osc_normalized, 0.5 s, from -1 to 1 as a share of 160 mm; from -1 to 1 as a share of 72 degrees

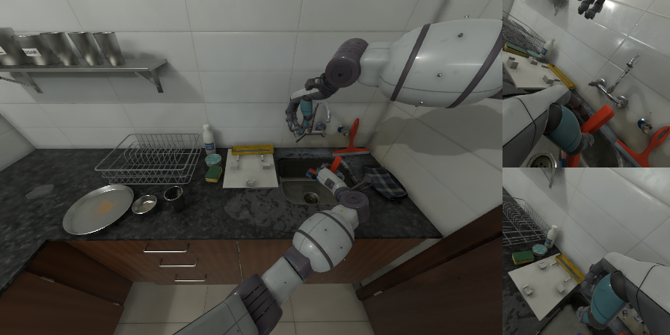R 761 -178 335, 0 0 -100, 93 36 0, 38, tips 21 29 153, 34 87 154, 9 87 154. L 759 -388 100, 76 -53 -36, -58 -81 -3, 18, tips 20 -41 153, 33 -79 154, 6 -79 154. Base. Head 0 42. Camera 181 -1 644, 74 0 -67, 0 -100 0

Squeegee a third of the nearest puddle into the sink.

[0.000, 0.000, 0.000, 0.000, 0.000, 0.000, 0.36, 0.000, 0.000, 0.000, 0.000, 0.000, 0.000, 0.000, 0.000, 0.000, 0.005, -0.004, 0.079, 0.000, 0.000, 0.000, 0.96, 0.009, -0.001, 0.000, 0.000, 0.000, 0.000, 0.000, 0.000, 0.000, 0.000, 0.000, 0.000, 0.000, 0.000]
